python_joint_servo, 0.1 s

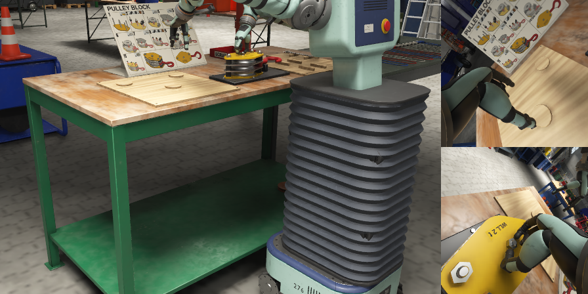R joints 74 20 -50 87 111 -89 -6, 438 100 943, 0 0 -100, -23 97 0, 14, tips 14 20 90, 14 58 92, 5 36 62. L joints 26 108 -22 121 94 -56 58, 453 392 1003, -1 0 -100, -100 0 1, 48, tips 13 2 105, 12 -81 106, 5 -37 62. Torso joints 232. Base. Camera -872 1376 1248, 70 -62 -35, -66 -75 1
right.servo_j([1.285, 0.344, -0.881, 1.510, 1.934, -1.558, -0.103])
right.gripper.move(0.014)
right.move_thumb(0.014, 0.020, 0.090)
right.move_index(0.014, 0.058, 0.092)
right.move_middle(0.005, 0.036, 0.062)
left.servo_j([0.458, 1.886, -0.381, 2.119, 1.632, -0.974, 1.013])
left.gripper.move(0.048)
left.move_thumb(0.013, 0.002, 0.105)
left.move_index(0.012, -0.081, 0.106)
left.move_middle(0.005, -0.037, 0.062)
torso.move(0.232)
base.move(0.000, 0.000, 0.000)

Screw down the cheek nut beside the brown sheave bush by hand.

right.servo_j([1.285, 0.344, -0.881, 1.511, 1.933, -1.558, -0.102])
right.gripper.move(0.008)
right.move_thumb(0.015, 0.024, 0.090)
right.move_index(0.015, 0.053, 0.092)
